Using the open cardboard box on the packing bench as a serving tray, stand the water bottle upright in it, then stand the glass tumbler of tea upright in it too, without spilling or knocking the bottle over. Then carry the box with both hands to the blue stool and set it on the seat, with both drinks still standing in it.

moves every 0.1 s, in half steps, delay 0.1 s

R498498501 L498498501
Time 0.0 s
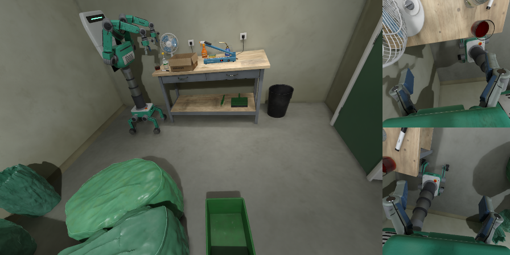C537 R359597757500600500483500401116e285511729 L362594871500600500483500401116e286509847

B501497503
B502490510
R497496497 L497496497 B505480519
B508470529
B511460538
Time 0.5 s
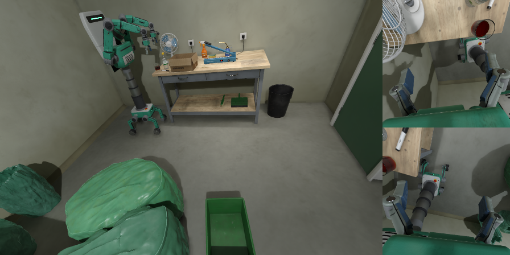C537 R362597757500600499488499401116e290511723 L360594871500600499489499401116e285509841

B513452546
B515446552
B518441558
B519437563
B520435565
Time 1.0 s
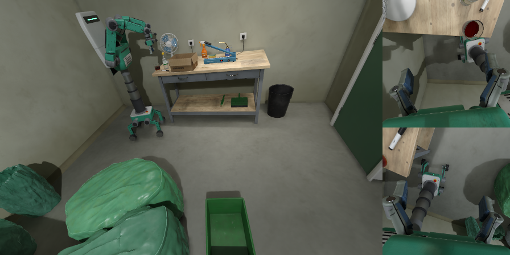C537 R375597747500600500508500400116e311511701 L350594858500600500508500400116e283509816

B520434566
B520435565
B519437563
B518440559
B516445554
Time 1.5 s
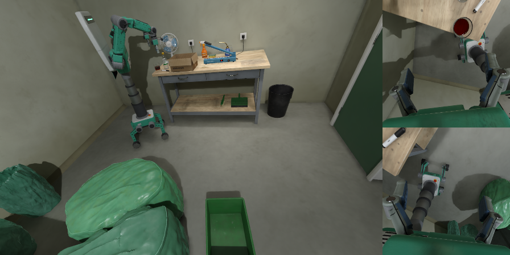C537 R391597743500600500529500404116e334511687 L343594847500600500529500404116e285509794

B514451547
B512459539
B509468531
B506478522
B503489512
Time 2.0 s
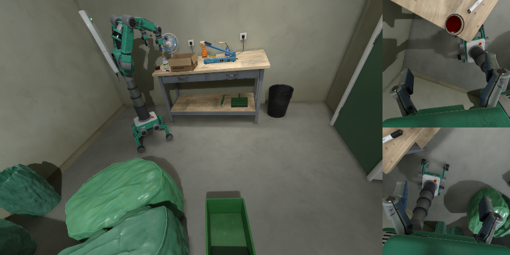C537 R404597741499600500544500410116e359511677 L340593836500600500544500410116e291509774

B502495506
B503493507
B507485514
B511476523
B515468532
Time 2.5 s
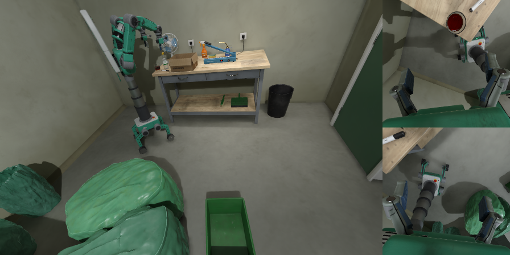C537 R406596746500600499548499412116e367511676 L338594837500600499548499412116e295509769

B519461539
B523456546
B526451552
B529447557
B531443561
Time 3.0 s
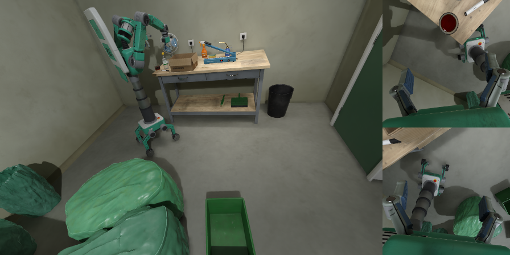C537 R424597749500600500562500422116e397511674 L342594827500600500563500422116e309509754

B533441564
B534438566
B534437567
R499498498 B534437567
B534439565
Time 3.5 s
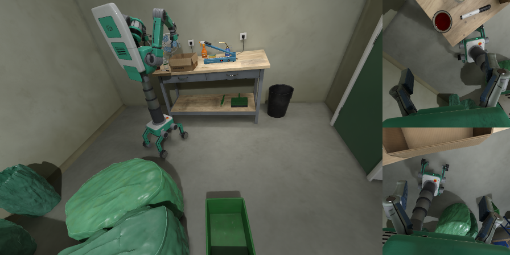C537 R445597762500600500579500439116e435511683 L346594818500600500580500439116e332509739

B532440563
B530443560
B528448556
B526453550
B522458544
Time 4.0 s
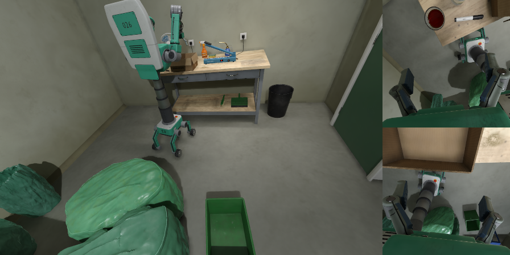C537 R461597776500600500591500457116e468511698 L353593810500600500591500458116e354509731

B518464537
B514472530
B510480521
B506487513
hold
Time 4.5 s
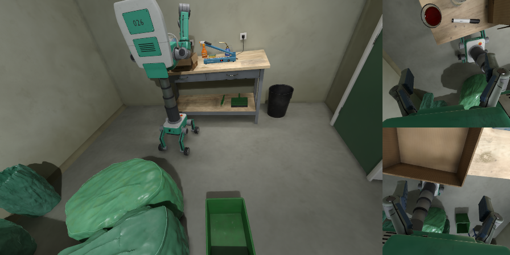C537 R467597784500600500594500466116e480511707 L356594807500600500594500467116e364509729

hold
R497496497500500500496 L496500499500500500497 B500500500
R510498497 L505504505504500499500
R531500498500500500486 L524510514510500497489e495500505
R561502497 L547522529517500495500e475492515
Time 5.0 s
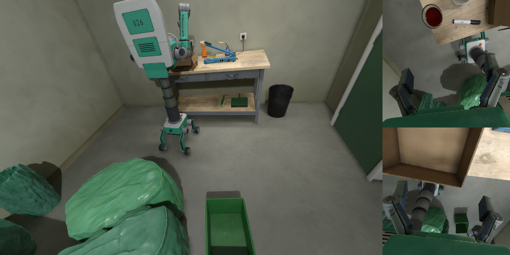C537 R469597785500600499594500467103e483511707 L357595809501600503594500467116e365509729

R581502494500500500485 L560534542523500492480e459490527
R598504495 L573542551528500489500e462494539
R606504495500500500485 L581546558532500488491e488504540
R613504496 L577544557532500488500e511512541
R612504494502500499487 L568538548529498491497e518516539
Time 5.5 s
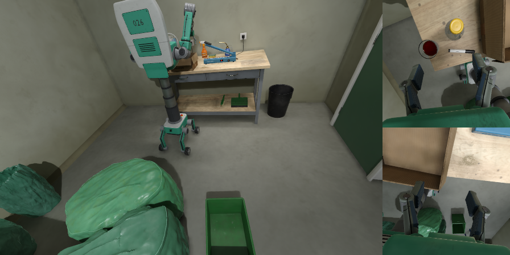C537 R495599784499600499594500467075e498514704 L376607823509596526594500467087e361509737

R602502494 L550526535521498493500e514514531
R587500494501498498496 L530514521515500494500e510510522
R563500496 L511506510
R536498497499500498500
R514498496
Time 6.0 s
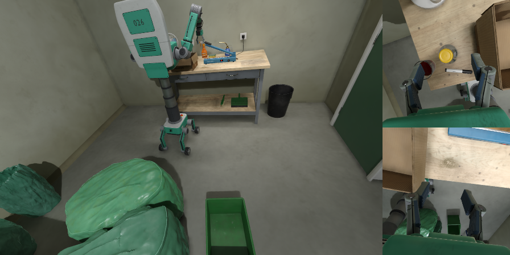C537 R516600784499600500595501468061e508518703 L384611829512592537595500468085e363511741

hold
R496496499
hold
hold
hold
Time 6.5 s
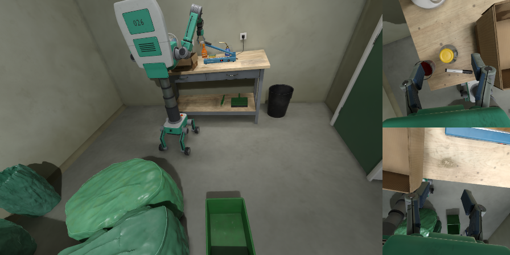C537 R516600784500600500595500468061e508518703 L383611829513592537595500468085e363511741

R495494497 L497496497
L495494497
R495494497
hold
R496496499 L498498499
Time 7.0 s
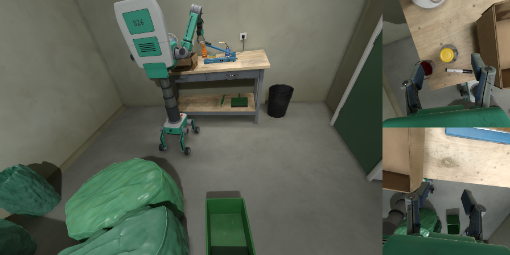C537 R516599783500600500595500467061e508518702 L383611828513592537595500468085e363510741

hold
L498500499
L498506501
L500516506
L503528512
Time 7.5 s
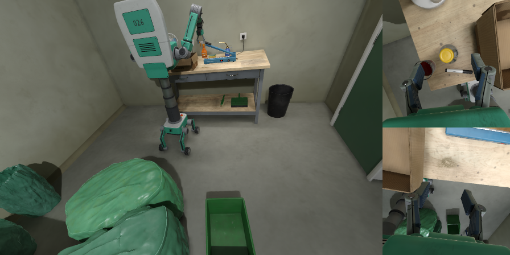C537 R516599783500600500595500467061e508518703 L383612829513592537595500468085e363511741

L504538515
L505542517
L504536515
L503524510
L499512504
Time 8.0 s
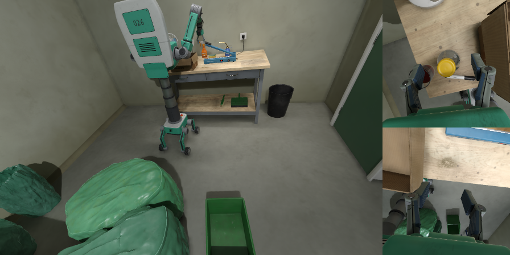C537 R516600784500600500595500467061e508518703 L385623833512592536595500468085e365515751

L498504501
hold
hold
L498498499502500499460
L498498499502500499460
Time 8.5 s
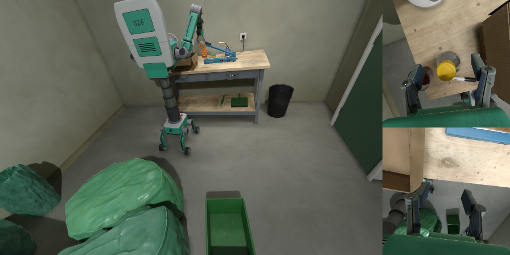C537 R516599783500600500595500467061e508518702 L385623834513592537595500468085e365516752

L497496497500500500460
hold
L496498499500500500460
L496498499499500498460
L498498499499500498460
